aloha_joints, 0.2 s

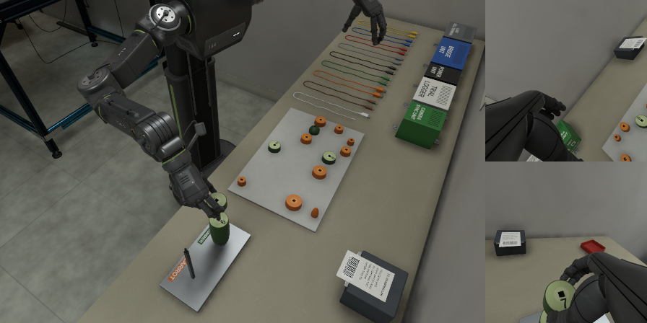R joints 59 72 -46 79 78 -57 42, 599 -483 202, 23 40 -89, 87 -50 0, 41, tips 13 11 104, 20 65 105, 5 65 105, -9 36 47, -18 35 42. L joints 133 31 -112 93 95 -71 60, 566 107 371, 0 0 -100, -100 0 0, 81, tips 13 10 103, 18 -89 104, 3 -90 105, -11 -90 102, -24 -88 86. Torso joints 732. Base. Camera 951 -752 828, -47 47 -75, 71 70 0
[2.329, 0.541, -1.959, 1.619, 1.655, -1.238, 1.046, 1.00, 0.013, 0.010, 0.103, 0.018, -0.089, 0.104, 0.003, -0.090, 0.105, -0.011, -0.090, 0.102, -0.024, -0.088, 0.086, 1.025, 1.256, -0.796, 1.379, 1.353, -0.994, 0.726, 0.51, 0.013, 0.011, 0.104, 0.020, 0.065, 0.105, 0.005, 0.065, 0.105, -0.009, 0.036, 0.047, -0.018, 0.035, 0.042, 0.732, 0.000, 0.000, 0.000]

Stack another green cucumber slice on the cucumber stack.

[2.330, 0.541, -1.959, 1.619, 1.655, -1.239, 1.046, 1.00, 0.013, 0.010, 0.103, 0.018, -0.089, 0.104, 0.003, -0.090, 0.105, -0.011, -0.090, 0.102, -0.024, -0.088, 0.086, 0.995, 1.257, -0.799, 1.376, 1.364, -0.960, 0.713, 0.33, 0.014, 0.026, 0.103, 0.020, 0.058, 0.104, 0.005, 0.058, 0.103, -0.009, 0.036, 0.047, -0.018, 0.035, 0.042, 0.732, 0.000, 0.000, 0.000]
